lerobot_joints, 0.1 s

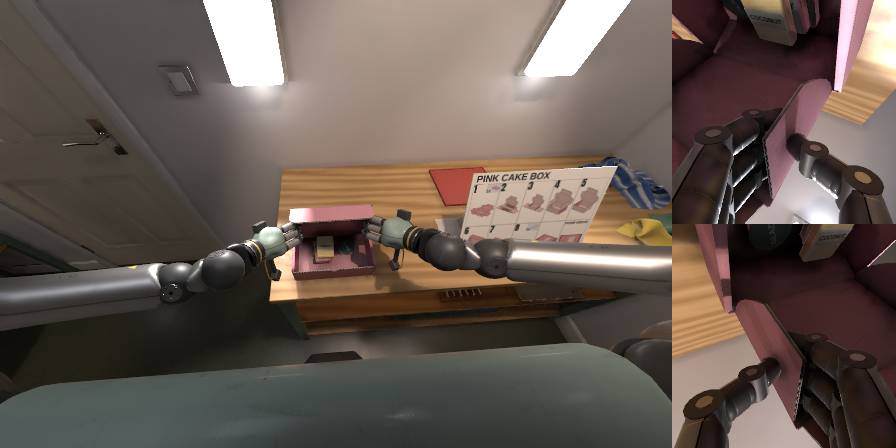R joints 64 70 -104 136 8 -37 3, 499 -126 993, 73 48 -49, -33 87 37, 0, tips 0 -12 144, 23 7 146, 0 6 147, -23 5 147. L joints 62 63 -105 137 15 -45 0, 494 90 990, 74 -46 -49, 30 88 -38, 0, tips 0 11 144, 23 -7 147, 0 -7 146, -23 -7 146. Torso joints 785. Base. Head -4 54. Camera 126 -5 1502, 59 -4 -81, -7 -100 0
{"right_j1.pos": 64.2, "right_j2.pos": 70.1, "right_j3.pos": -104.1, "right_j4.pos": 136.1, "right_j5.pos": 8.4, "right_j6.pos": -36.6, "right_j7.pos": 3.5, "right_grip.pos": 0, "right_thumb_x.pos": 0.0, "right_thumb_y.pos": -11.7, "right_thumb_z.pos": 144.4, "right_index_x.pos": 23.0, "right_index_y.pos": 7.3, "right_index_z.pos": 146.2, "right_middle_x.pos": 0.0, "right_middle_y.pos": 5.8, "right_middle_z.pos": 146.8, "right_ring_x.pos": -23.0, "right_ring_y.pos": 5.1, "right_ring_z.pos": 146.9, "left_j1.pos": 62.4, "left_j2.pos": 62.5, "left_j3.pos": -105.4, "left_j4.pos": 136.5, "left_j5.pos": 15.0, "left_j6.pos": -45.4, "left_j7.pos": 0.5, "left_grip.pos": 0, "left_thumb_x.pos": 0.0, "left_thumb_y.pos": 10.9, "left_thumb_z.pos": 144.3, "left_index_x.pos": 23.0, "left_index_y.pos": -6.5, "left_index_z.pos": 146.8, "left_middle_x.pos": 0.0, "left_middle_y.pos": -7.1, "left_middle_z.pos": 146.1, "left_ring_x.pos": -23.0, "left_ring_y.pos": -7.3, "left_ring_z.pos": 146.2, "t1.pos": 785.3, "forward.pos": 0.0, "left.pos": 0.0, "turn_left.pos": 0.0, "pan.pos": -3.9, "tilt.pos": 53.9}

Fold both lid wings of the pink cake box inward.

{"right_j1.pos": 53.8, "right_j2.pos": 67.8, "right_j3.pos": -107.2, "right_j4.pos": 134.8, "right_j5.pos": 31.4, "right_j6.pos": -32.8, "right_j7.pos": -18.8, "right_grip.pos": 0, "right_thumb_x.pos": 0.0, "right_thumb_y.pos": -4.2, "right_thumb_z.pos": 142.1, "right_index_x.pos": 23.0, "right_index_y.pos": 4.0, "right_index_z.pos": 145.2, "right_middle_x.pos": 0.0, "right_middle_y.pos": 0.0, "right_middle_z.pos": 143.9, "right_ring_x.pos": -23.0, "right_ring_y.pos": 0.0, "right_ring_z.pos": 144.8, "left_j1.pos": 50.2, "left_j2.pos": 60.0, "left_j3.pos": -107.3, "left_j4.pos": 134.7, "left_j5.pos": 41.0, "left_j6.pos": -38.6, "left_j7.pos": -26.2, "left_grip.pos": 0, "left_thumb_x.pos": 0.0, "left_thumb_y.pos": 3.5, "left_thumb_z.pos": 141.4, "left_index_x.pos": 23.0, "left_index_y.pos": -2.2, "left_index_z.pos": 144.8, "left_middle_x.pos": 0.0, "left_middle_y.pos": -3.2, "left_middle_z.pos": 144.3, "left_ring_x.pos": -23.0, "left_ring_y.pos": -3.6, "left_ring_z.pos": 144.6, "t1.pos": 785.9, "forward.pos": 0.0, "left.pos": 0.0, "turn_left.pos": 0.0, "pan.pos": -3.8, "tilt.pos": 53.9}
